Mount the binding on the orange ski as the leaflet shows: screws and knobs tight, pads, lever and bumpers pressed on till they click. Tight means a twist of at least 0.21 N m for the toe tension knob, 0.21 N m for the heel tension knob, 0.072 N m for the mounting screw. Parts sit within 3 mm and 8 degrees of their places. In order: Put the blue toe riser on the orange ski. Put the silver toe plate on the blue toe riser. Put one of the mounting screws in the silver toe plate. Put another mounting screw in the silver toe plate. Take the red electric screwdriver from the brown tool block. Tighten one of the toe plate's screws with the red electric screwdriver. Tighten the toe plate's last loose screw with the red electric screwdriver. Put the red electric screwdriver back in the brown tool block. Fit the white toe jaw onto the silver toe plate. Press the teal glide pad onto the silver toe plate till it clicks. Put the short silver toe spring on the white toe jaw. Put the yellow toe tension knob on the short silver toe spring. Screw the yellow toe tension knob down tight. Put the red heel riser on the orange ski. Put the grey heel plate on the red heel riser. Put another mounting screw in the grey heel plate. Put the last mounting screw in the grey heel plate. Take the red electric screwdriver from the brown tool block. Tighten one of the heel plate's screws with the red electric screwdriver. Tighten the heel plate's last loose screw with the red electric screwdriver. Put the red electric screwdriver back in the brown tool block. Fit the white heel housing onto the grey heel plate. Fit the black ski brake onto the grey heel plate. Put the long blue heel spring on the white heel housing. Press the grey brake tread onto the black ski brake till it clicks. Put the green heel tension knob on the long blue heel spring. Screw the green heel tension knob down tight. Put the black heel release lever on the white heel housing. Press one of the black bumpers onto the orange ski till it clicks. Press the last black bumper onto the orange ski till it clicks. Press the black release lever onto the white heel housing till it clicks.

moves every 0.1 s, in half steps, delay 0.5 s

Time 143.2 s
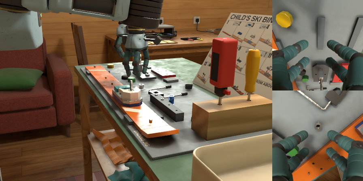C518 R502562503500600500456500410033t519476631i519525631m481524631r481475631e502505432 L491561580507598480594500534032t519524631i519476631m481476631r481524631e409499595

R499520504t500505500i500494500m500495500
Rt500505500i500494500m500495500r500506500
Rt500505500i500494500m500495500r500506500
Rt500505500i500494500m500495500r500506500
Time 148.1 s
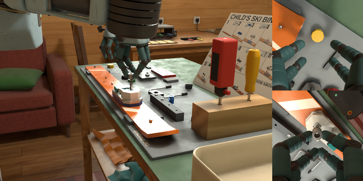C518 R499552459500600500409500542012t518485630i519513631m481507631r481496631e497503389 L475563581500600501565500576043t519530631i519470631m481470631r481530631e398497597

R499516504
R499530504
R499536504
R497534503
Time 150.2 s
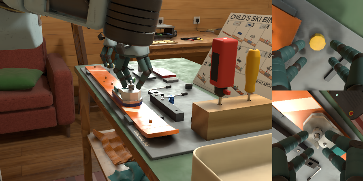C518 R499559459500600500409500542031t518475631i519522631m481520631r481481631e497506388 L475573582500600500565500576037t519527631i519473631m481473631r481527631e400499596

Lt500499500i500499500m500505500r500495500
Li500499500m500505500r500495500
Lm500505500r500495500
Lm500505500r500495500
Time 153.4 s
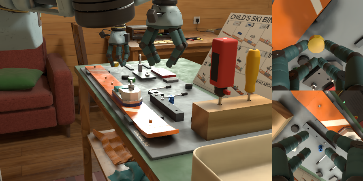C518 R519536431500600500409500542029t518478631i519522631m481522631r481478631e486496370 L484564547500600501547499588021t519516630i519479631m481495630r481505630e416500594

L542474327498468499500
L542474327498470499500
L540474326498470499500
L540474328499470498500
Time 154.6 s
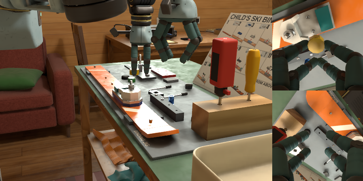C518 R525533422500600499409500542029t518478631i519522631m481522631r481478631e482493366 L506551464499600501497499600021t519516630i519479631m481495630r481505630e464498535

hold
hold
L482502503
L470504503
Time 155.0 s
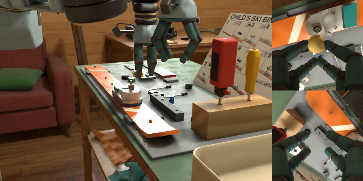C518 R525533422500600499409500542029t518478631i519522631m481522631r481478631e482493367 L507550456499600500492500600021t519516630i519479631m481495630r481505630e464497526

L461506505
L459508504
L467510505
L480512504
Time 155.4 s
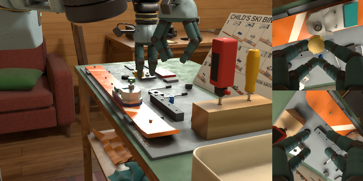C518 R525533422500600499409500542029t518478631i519522631m481522631r481478631e482493366 L508550456500600500491500600021t519516630i519479631m481495630r481505630e464497527

L489512503
L494514505501500502500
L494516505
L496518505
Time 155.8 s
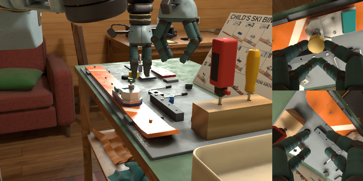C518 R525533422500600499409500542029t518478631i519522631m481522631r481478631e482493366 L503551456500600500491500600021t519516630i519479631m481495630r481505630e464498530

L496518505
L496516505
L494512505
hold
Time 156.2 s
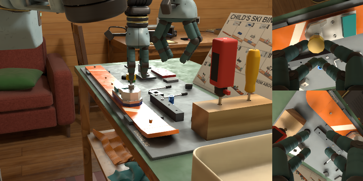C518 R525533422500600499409500542029t518478631i519522631m481522631r481478631e482493366 L502553456499600500492500600021t519516630i519479631m481495630r481505630e464499529

Lt500485494i500527488
hold
hold
Lt500492497i500514495m500512494r500489494
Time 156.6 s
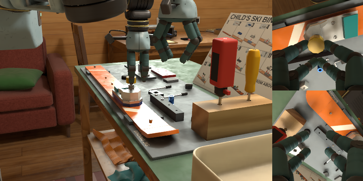C518 R525533422500600499409500542029t518478631i519522631m481522631r481478631e482493366 L502555456499600501492499600021t519516630i519479631m481495630r481505630e464500529

L494502505t500499500i500499500m500501500r500501500
Lt500502500i500498500m500498500r500502500
Lt500504500i500496500m500496500r500504500
Lt500511500i500490500m500483500r500515500
L493502504t500502500i500498500m500494501r500505501
L480502502499500498500t500501501m500503501r500497501
L466502500t500501500i500499500m500504500r500497500
L467502498i500499500m500505500r500495500
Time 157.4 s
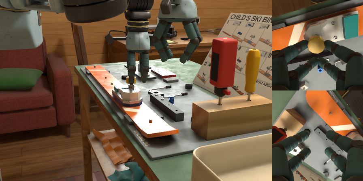C518 R525533422500600499409500542029t518478631i519522631m481522631r481478631e482493366 L502555456499600500492499600025t519518631i519477631m481494630r481508630e464500529

Lm500505500r500495500
Lt500501500r500496500
L493502504500508500500m500505500r500495500
L494502505500550500500i500501500m500502499r500499499
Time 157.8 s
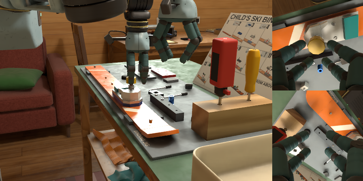C518 R525533422500600499409500542029t518478631i519522631m481522631r481478631e482493366 L501555456499600501492499600034t519523631i519472631m481486631r481514631e464500530

L494502505500598500500t500487497i500520495m500519490r500482491
L494502505500636500500t500475490i500537484m500533476r500467477
L494502505500654500500t500469485i500545474m500541465r500460466
L494502505500662500500t500476487i500534478m500541464r500459465
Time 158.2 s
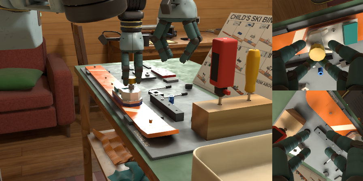C518 R525533422500600499409500542029t518478631i519522631m481522631r481478631e482493366 L498555455500600500492500600038t519526631i519472631m481491631r481509631e464500531

L496498507500664500500t500483492i500527482m500538467
L496498507502666501500
L496500505502666501500i500525482r500460465
L496500505502666501500t498487493i500526481
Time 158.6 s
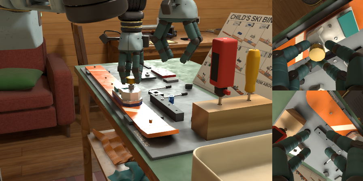C518 R525533422500600499409500542029t518478631i519522631m481522631r481478631e482493366 L498555455500600500530500595012t519515628i519486628m481495630r481505630e464499531

L499500504502666501500m500539467r500454461
L499500504502666501500i500528479
R499502504 L499500504502666501500t498487492r500453460
L499500504501666498500t498487492i500529478m500538465r500453458
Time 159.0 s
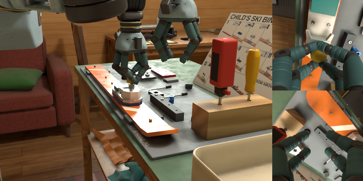C518 R525532422500600499409500542029t518478631i519522631m481522631r481478631e482493366 L497556455500600499596500528000t520502624i519495625m481500628r481506631e464498532

L499500504501666498500t498508507i500491505m500494502r500495498
L499500502501666498500
L499500502501666498500
L499502504500666500500t498502503
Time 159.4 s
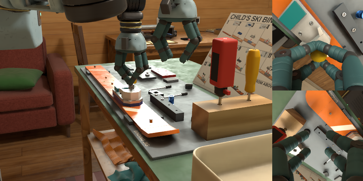C518 R525532423500600499409500542029t518478631i519522631m481522631r481478631e482493367 L497556455500600500588500453000t520501624i519495626m481501629r481507633e464497531

L498502506500666500500t499498501
L498502506500666500500t499497501
L498502506500666500500t499490494i500520491m500518490r500481488
L498502506500666500500t499479486i500536478m500532476r500467474
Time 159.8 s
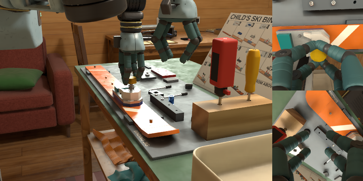C518 R525533423500600499409500542029t518478631i519522631m481522631r481478631e482493367 L497556455500600500519500402000t520504628i519491629m481498630r481506633e464496531

L499502504500666500500t499473479i500543466m500540463r500459461
L499500504500666500500t499475482i500539469m500539464r500456460
L495498503498666499500t499479485i500536471m500538466r500457463
L494498505498666501500t498487492i500527481m500527479r500465474
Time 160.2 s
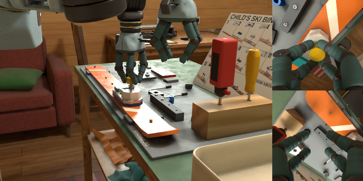C518 R525533422500600499409500542029t518478631i519522631m481522631r481478631e482493367 L497556455500600500436500423004t519506631i519486631m481496631r481505632e464495531

L494500505499658502500t498504500i500507495m500503495r500489491
L494500505500616500500t497516504i500491501m500484502r500509498
L496500505500568500500t498518504i500489501m500482502r500512498
L496498507t498517504i500487503m500482503r500514501
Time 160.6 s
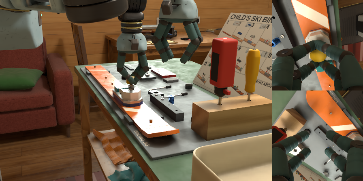C518 R525533422500600499409500542029t518478631i519522631m481522631r481478631e482493367 L498556455500600501400500501000t521500627i519494629m481500629r481505632e464495531

Lt499512502i500490502m500485502r500511501
Lt499504501i500496501m500495501r500504501
Lt500499500i500499500m500499500r500501500
L497502503500492500500i500501500m500502500r500499500
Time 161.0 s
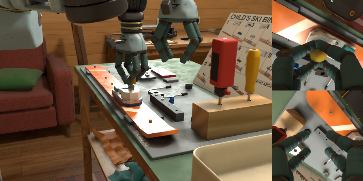C518 R525533422500600500409500542029t518478631i519522631m481522631r481478631e482493366 L498556455500600500437500577000t520507629i519492629m481495629r481507630e464495531

L494502505500452500500m500502500e500512446
L494502505501404498500
L496502505501366498500t500499500
L496502505501346498500
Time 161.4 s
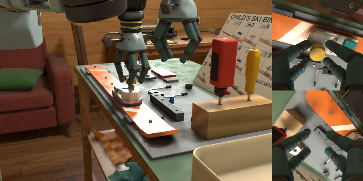C518 R525533422500600499409500542029t518478631i519522631m481522631r481478631e482493367 L498556455500600500443500582024t519521632i519481631m481480631r481519631e464495531

L497502503500338500500
L497502503500336500500
L496502505500334500500
L494502505501334498500
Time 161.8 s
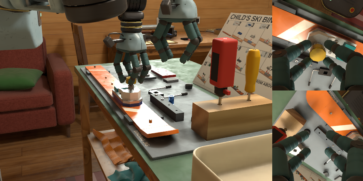C518 R525533422500600499409500542029t518478631i519522631m481522631r481478631e482493367 L498556455499600500428499569021t519519631i519482631m481481631r481519631e464495531

L494502505501334498500
L496500505501334498500
L496500505501334498500
L496502505501334498500
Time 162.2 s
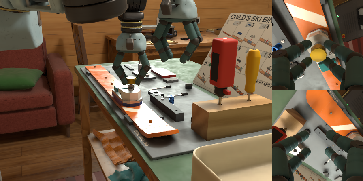C518 R525533422500600499409500542029t518478631i519522631m481522631r481478631e482493367 L498556455499600500400499493020t519518631i519482631m481482631r481518631e464496531

L496502505500334500500e500510446
L496502505500334500500
L496502505500334500500
L494502505501336498500
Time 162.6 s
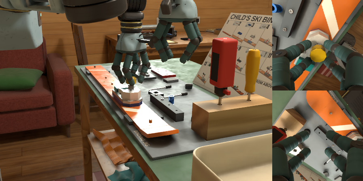C518 R525533422500600499409500542029t518478631i519522631m481522631r481478631e482493367 L498556455500600500442500418020t519518631i519482631m481482631r481518631e464496531

L495502503501336498500
L495502503500334500500
L497502503500334500500
L496502505500334500500
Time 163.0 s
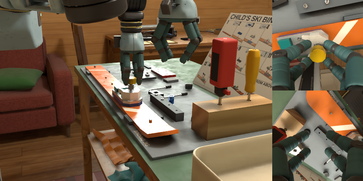C518 R525533422500600499409500542029t518478631i519522631m481522631r481478631e482493367 L498556455499600500527500404020t519518631i519482631m481482631r481518631e464496531

L496502505500334500500
L496502505500334500500e500510444
L496502505500334500500
L496502505500334500500t500495500i500505500m500505500r500495500
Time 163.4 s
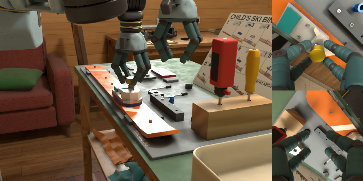C518 R525533422500600499409500542029t518478631i519522631m481522631r481478631e482493367 L498556455500600500595500470020t519518631i519482631m481482631r481518631e464497531

L497502503500336500500
L497502503500344500500t500495500i500505500m500505500r500495500
L496502505500384500500t500494500i500505500m500505500r500495500
L494502505500438500500t500494500i500505500m500505500r500495500
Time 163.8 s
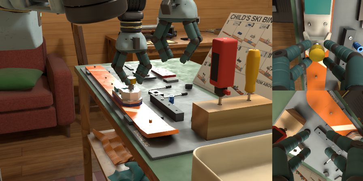C518 R525533422500600499409500542029t518478631i519522631m481522631r481478631e482493367 L498556455500600500589500546020t519518631i519482631m481482631r481518631e464497531

L496502505500518500500t500500499i500505500m500505500r500495500
L496502505500586500500i500505500m500505500r500495500
L496502505500632500500t500503500i500506500m500506500r500495500
L496502505500654500500i500507499r500495500
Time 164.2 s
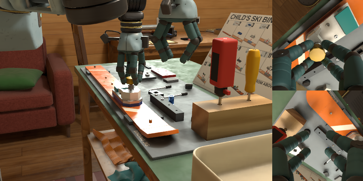C518 R525533422500600499409500542029t518478631i519522631m481522631r481478631e482494367 L498556455500600500513500599011t519513631i519486631m481486631r481514631e464499531

L496502505500662500500t500489495i500518490m500516491r500483491
L496502505500664500500t500477487i500533476m500531477r500468477
L498502506500666500500t500469480i500543462m500541463r500458463
L498500506498666499500t499475484i500540466m500537467r500462466
